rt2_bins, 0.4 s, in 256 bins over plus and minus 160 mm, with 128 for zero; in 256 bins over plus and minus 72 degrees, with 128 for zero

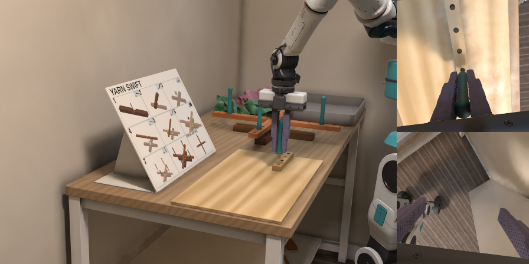R 386 -421 386, 0 0 -100, 0 -100 0, 128. L 117 507 75, 0 0 -100, -76 -65 0, 16. Base. Camera -1125 1395 512, 86 -43 -25, -44 -90 2

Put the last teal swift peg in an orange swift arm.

0 128 128 128 128 128 128 0 128 128 155 128 128 128 239 128 128 128
